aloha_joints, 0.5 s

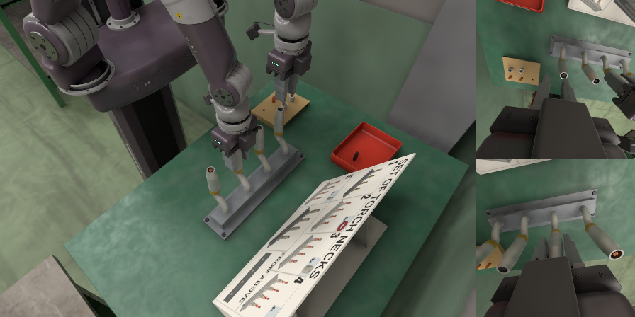R joints -20 28 28 101 0 23 20, 402 -65 1000, 0 0 -100, 0 -100 0, 33. L joints -12 31 -6 125 0 31 12, 400 114 1084, -1 0 -100, -1 -100 0, 24. Torso joints 836. Base. Camera 714 -365 1581, -43 42 -80, 74 67 -5
[-0.217, 0.546, -0.111, 2.174, 0.002, 0.538, 0.210, 0.26, -0.349, 0.487, 0.484, 1.770, 0.000, 0.399, 0.350, 0.35, 0.836, 0.000, 0.000, 0.000]

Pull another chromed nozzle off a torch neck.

[-0.217, 0.541, -0.110, 2.180, 0.002, 0.534, 0.211, 0.26, -0.353, 0.457, 0.474, 1.787, -0.001, 0.422, 0.355, 0.14, 0.836, 0.000, 0.000, 0.000]
